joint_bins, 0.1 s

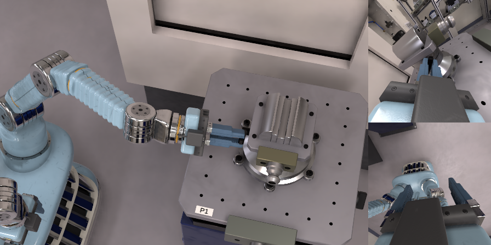R joints 19 -6 46 79 -15 113 21, 320 -204 62, 0 0 -100, 0 -100 0, 94. L joints -30 33 1 54 -82 38 14, 742 83 165, 99 10 -10, 0 -68 -74, 12. Torso joints 133. Camera 806 -480 1405, -14 42 -90, 97 24 -4

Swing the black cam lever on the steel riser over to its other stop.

128 128 128 128 128 128 128 255 130 128 129 126 132 126 138 0 128
